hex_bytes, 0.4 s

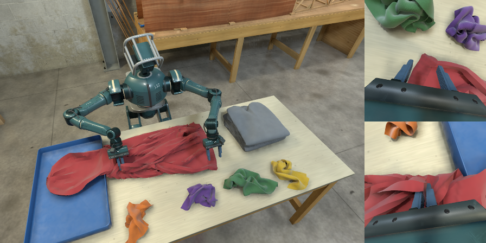R -348 1087 724, 18 82 -54, -95 0 -32, 7. L 191 1054 779, 13 91 -39, -95 0 -32, 60. Base. Camera 1938, 0 70 71, 100 0 0

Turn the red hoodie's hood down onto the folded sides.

800800800800800800EE380D7FE90E80882480767C800800800
